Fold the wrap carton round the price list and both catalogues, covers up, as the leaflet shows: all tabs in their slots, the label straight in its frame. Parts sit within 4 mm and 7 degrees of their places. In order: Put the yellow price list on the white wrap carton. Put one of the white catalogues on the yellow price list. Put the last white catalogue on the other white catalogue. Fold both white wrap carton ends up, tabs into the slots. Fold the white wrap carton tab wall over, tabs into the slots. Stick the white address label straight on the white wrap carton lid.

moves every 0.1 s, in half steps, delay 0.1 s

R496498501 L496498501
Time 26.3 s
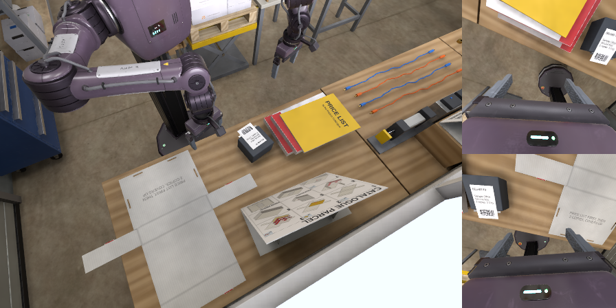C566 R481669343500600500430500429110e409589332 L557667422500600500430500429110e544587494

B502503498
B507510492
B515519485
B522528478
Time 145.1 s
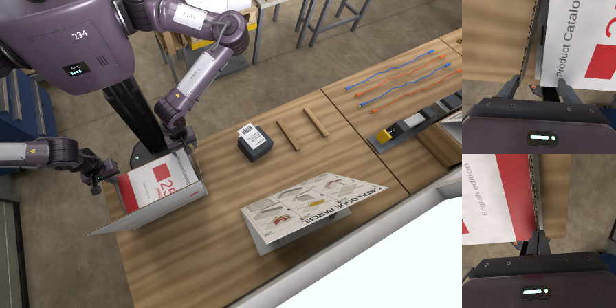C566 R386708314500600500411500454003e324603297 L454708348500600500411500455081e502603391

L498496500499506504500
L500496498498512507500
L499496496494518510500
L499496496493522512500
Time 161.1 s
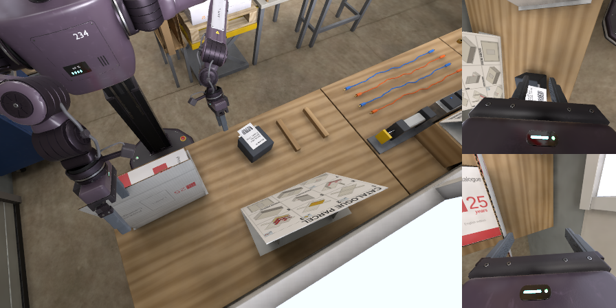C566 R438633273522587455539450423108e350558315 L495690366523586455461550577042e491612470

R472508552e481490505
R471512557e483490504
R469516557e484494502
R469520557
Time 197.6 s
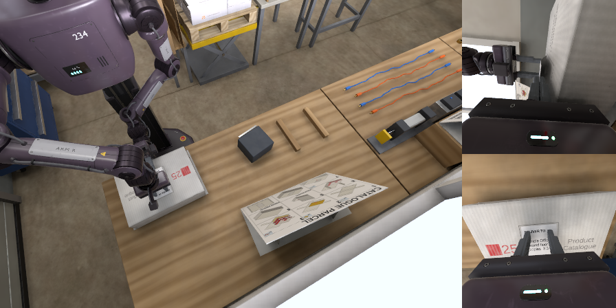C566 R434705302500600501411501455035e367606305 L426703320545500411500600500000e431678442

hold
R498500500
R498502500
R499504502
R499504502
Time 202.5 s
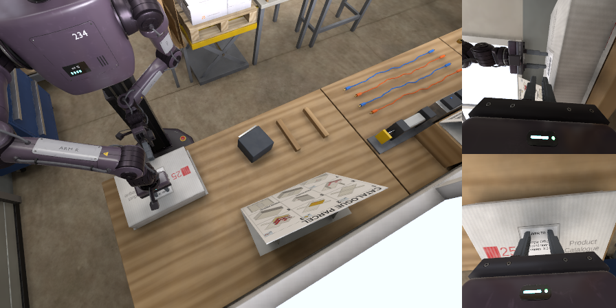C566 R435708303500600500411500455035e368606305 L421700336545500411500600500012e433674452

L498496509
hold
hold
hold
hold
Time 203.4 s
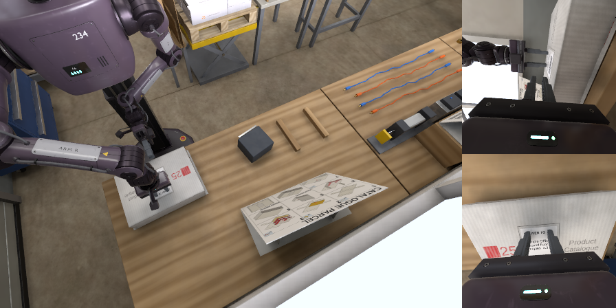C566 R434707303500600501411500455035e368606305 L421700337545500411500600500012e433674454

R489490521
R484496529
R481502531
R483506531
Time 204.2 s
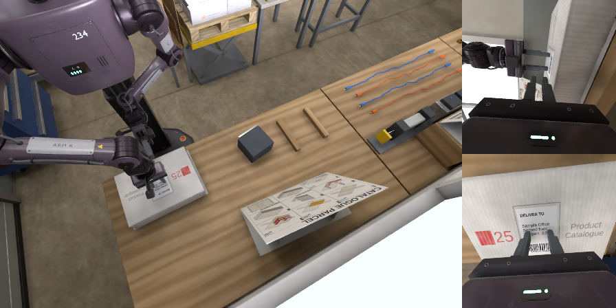C566 R430708312500600501411500455035e364607303 L421700337545500411500600500012e433673454

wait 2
R499500502
R499504502
R499506502
hold
R499508502
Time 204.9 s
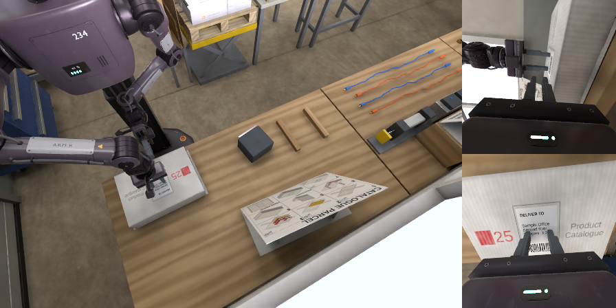C566 R430708312500600500411500455035e364607303 L421700337545500411500600500012e433673454

R499508502500500500500
hold
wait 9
R499502502500488500500
R499498502500478500500
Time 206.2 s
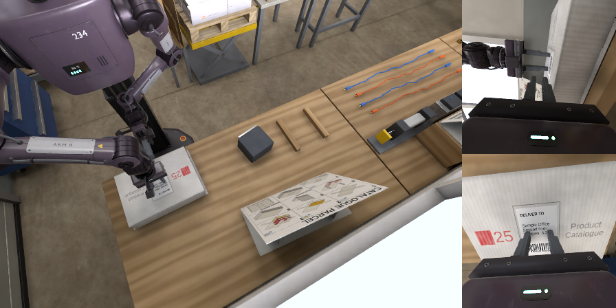C566 R430708312500600500411500455035e364607303 L421700337545500411500600500012e433673454

R496492509500484500500
R493488514
R489490521
R486494528
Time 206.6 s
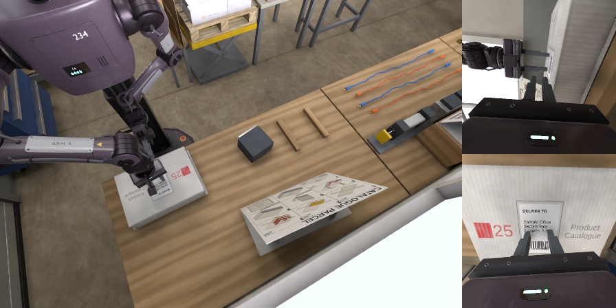C566 R429707313500600500416500445035e363605303 L421700337545500411500600500012e433673454

R483502533
R483508533
R487510524
R493508512
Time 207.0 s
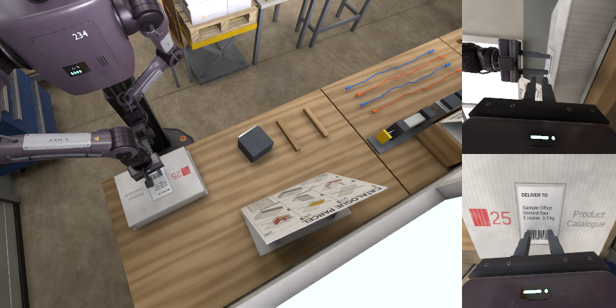C566 R426707320500600500416500445035e362606302 L421700337545500411500600500012e433673454

R496504507
hold
hold
hold
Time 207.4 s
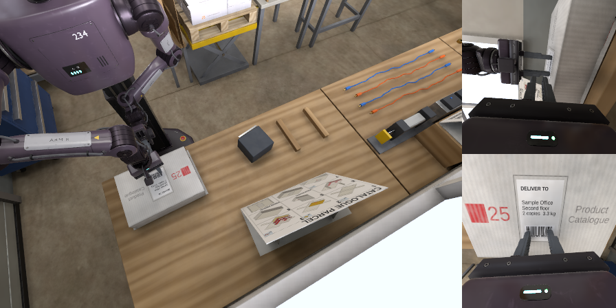C566 R425708321500600500416500445035e362607302 L421700337545500411500600500012e433673454

R497504503
R497506503
hold
R497508503
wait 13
R498506500
hold
R500506498
hold
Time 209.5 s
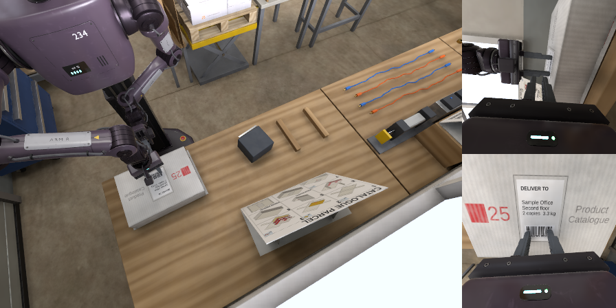C566 R425708321500600500416500445035e362607302 L421700337545500411500600500012e433673454

hold
R499504496
hold
R499506496
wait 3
R500496498 L507496513
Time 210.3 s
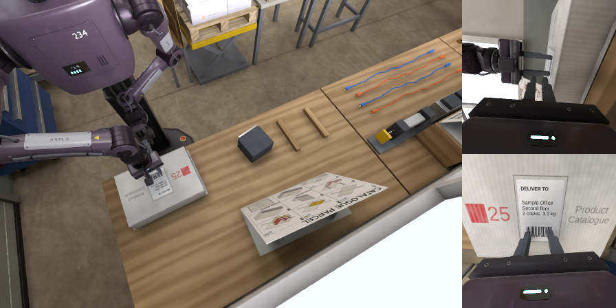C566 R425708321500600500416500445035e362607302 L421700337545500411500600500012e433673454

R498484500500500500506 L517490527
R495470505500498500500 L528484538
R490460509500496498516 L535482549498500500512
R482458509500492498500 L541482552
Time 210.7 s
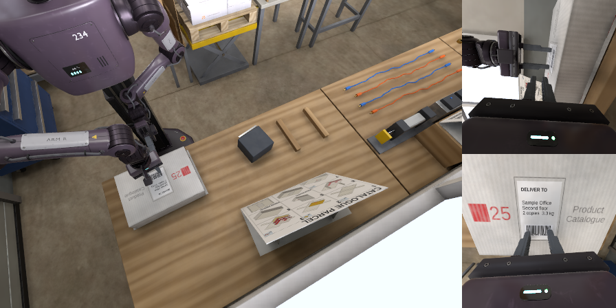C566 R425705321500600500416500445035e361606302 L425698342545500411500600500012e437671458

R477460506500490500527 L546484544500500498528
R476462504500490500500 L551486539
R474464504500490500511 L553486539500498500540
R472462505500490502500e476468496 L551484541500498500536
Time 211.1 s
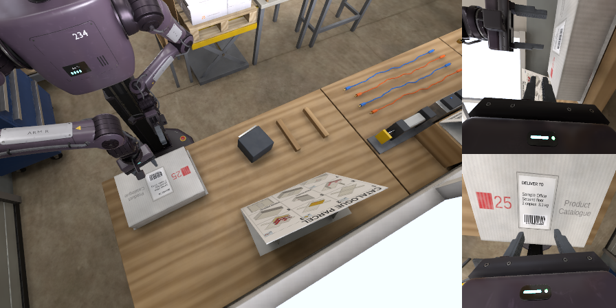C566 R420696322501600500420501439062e355601300 L436695352545500410500600500020e448665466

R473460507500490502511e482456500 L549484541500500500537
R475462506500490500500 L549486541
R475462506500490500510 L553486541498498499524e531456527
R474464504500490500500e478464503 L551486539e527454526
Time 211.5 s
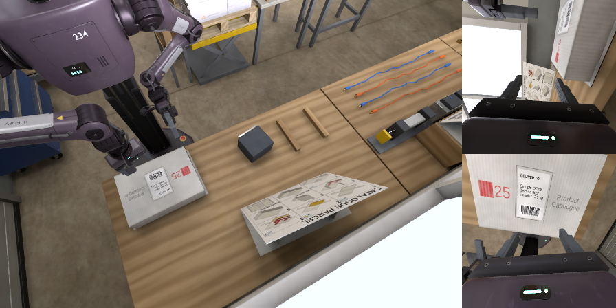C566 R415687323500600500425500433083e350593299 L447691361545501411500600500071e459656472

R474464504500488500511e481456507 L547486540500500500518
R472462505500490500500e477460508 L549484541
R474462504500490500505 L551486539500498500510
R481470505500492500500 L541488531
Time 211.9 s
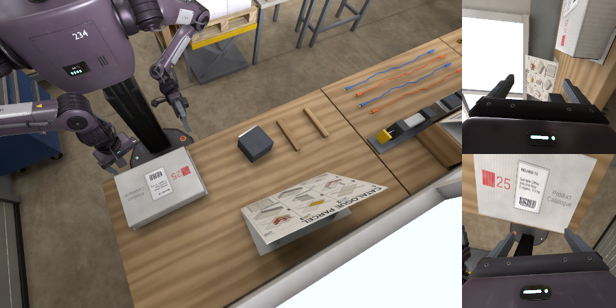C566 R410679324501600500431500428105e344584300 L459688370545500411500600500103e467645477

R484480504500494500500 L526492522
R490490500 L512496514
hold
L498498500
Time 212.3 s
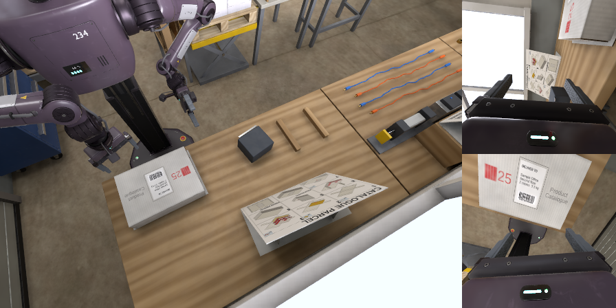C566 R407674324501600500435500424110e341582301 L466687375545500411500600500110e472639477

hold
hold
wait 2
L494500501
hold
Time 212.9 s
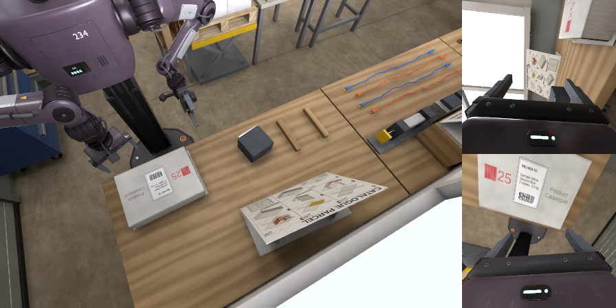C566 R407674324501600500435500424110e341582301 L466687375546500411500600500110e472639477

hold
hold
L498498500
hold
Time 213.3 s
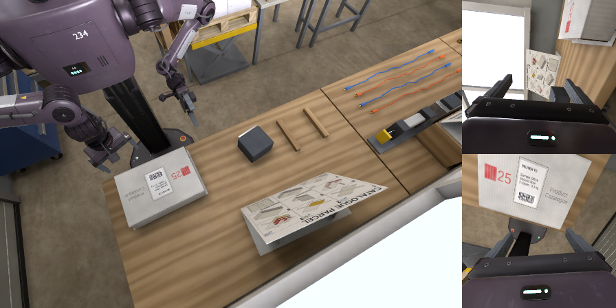C566 R407674324501600500435500424110e341582301 L466687375546500411500600500110e472639478

hold
hold
hold
hold
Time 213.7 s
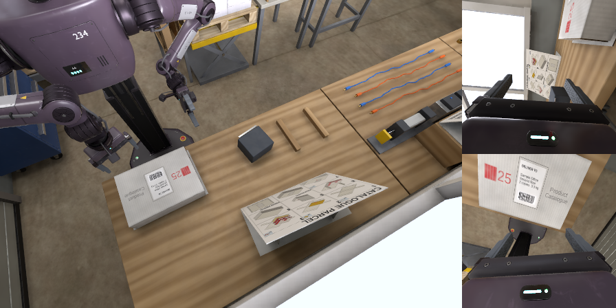C566 R407674324501600500435500424110e341582301 L466687375546500411500600500110e472639478

done
